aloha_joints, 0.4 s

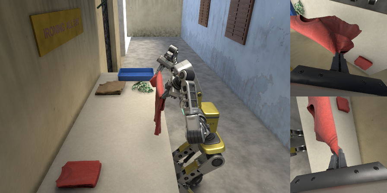R joints 158 52 -84 101 -53 100 -32, 287 -181 415, 57 31 -76, 80 1 60, 3. L joints 139 55 -62 97 -52 107 -110, 284 199 415, 46 -47 -76, 11 88 -47, 3. Torso joints 233. Base. Camera 428 1203 923, -3 -89 -45, -100 4 -1
[2.433, 0.954, -1.076, 1.694, -0.916, 1.868, -1.926, 0.03, 2.766, 0.915, -1.464, 1.754, -0.924, 1.753, -0.553, 0.03, 0.233, 0.000, 0.000, 0.000]

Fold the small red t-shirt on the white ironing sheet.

[2.397, 1.028, -1.058, 1.829, -0.862, 1.835, -1.869, 0.05, 2.712, 0.978, -1.390, 1.890, -0.905, 1.751, -0.470, 0.05, 0.232, 0.000, 0.000, 0.000]
